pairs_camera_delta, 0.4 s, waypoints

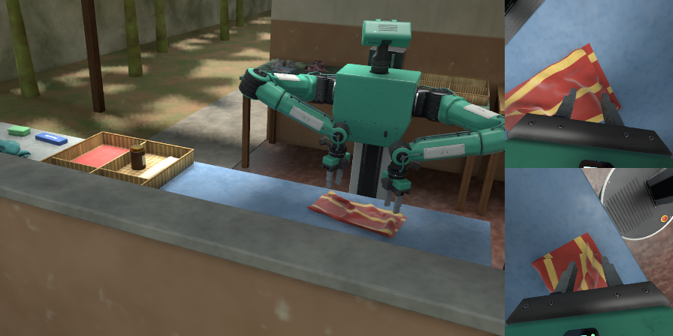R 318 59 1902, -3 91 42, 75 -25 61, 45. L 500 138 1744, -2 91 41, 32 40 -86, 45. Base. Camera 903, 2 -91 -41

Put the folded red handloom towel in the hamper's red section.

R: position x=+17 y=-7 z=-12 rotation rx=-0.3 ry=+10.0 rz=+4.3 | L: position x=-9 y=+2 z=-35 rotation rx=-0.7 ry=+23.0 rz=+10.6 | base forward=+0 left=+0 turn_left=+0.0
